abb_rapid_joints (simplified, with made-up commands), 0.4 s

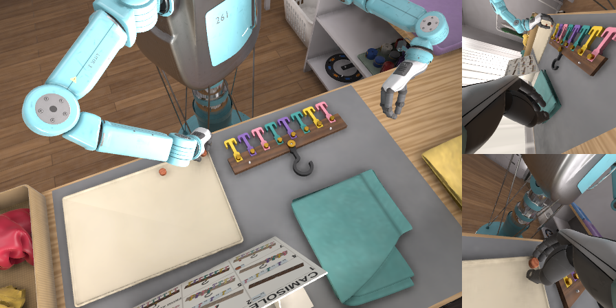R joints 79 81 -119 120 109 -42 -91, 240 -291 27, 0 0 -100, -29 96 0, 29, tips 15 25 125, 24 69 126, 6 69 125. L joints 65 16 -39 50 87 -73 -106, 634 96 147, 44 -26 -86, 34 93 -10, 10, tips 15 -34 124, 21 -59 125, 4 -59 125. Torso joints 318. Base. Camera 651 -587 880, -34 35 -87, 77 63 -5
T_ROB_R: MoveAbsJ [78.9,80.8,-118.5,119.6,109.1,-42.0,-91.5], v10, fine, tool0;
T_ROB_R: g_MoveTo 28.8;
T_ROB_R: Set_thumb [15.3,25.0,124.6];
T_ROB_R: Set_index [23.9,68.8,125.7];
T_ROB_R: Set_middle [6.3,68.8,125.3];
T_ROB_L: MoveAbsJ [65.0,15.7,-39.0,50.3,86.7,-73.1,-106.0], v10, fine, tool0;
T_ROB_L: g_MoveTo 10.0;
T_ROB_L: Set_thumb [14.9,-34.2,124.5];
T_ROB_L: Set_index [21.1,-59.1,125.1];
T_ROB_L: Set_middle [4.0,-59.3,125.3];
Set_torso [317.9];
Set_base [0.0,0.0,0.0];

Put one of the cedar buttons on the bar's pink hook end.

T_ROB_R: MoveAbsJ [78.7,81.4,-117.7,117.3,111.7,-43.6,-95.0], v40, fine, tool0;
T_ROB_R: g_MoveTo 28.5;
T_ROB_R: Set_thumb [14.6,25.7,124.5];
T_ROB_R: Set_index [23.8,68.9,125.7];
T_ROB_R: Set_middle [6.3,68.8,125.2];
T_ROB_L: g_MoveTo 10.5;
T_ROB_L: Set_thumb [14.7,-34.1,124.2];
T_ROB_L: Set_index [21.2,-59.3,125.2];
T_ROB_L: Set_middle [4.0,-59.1,125.0];
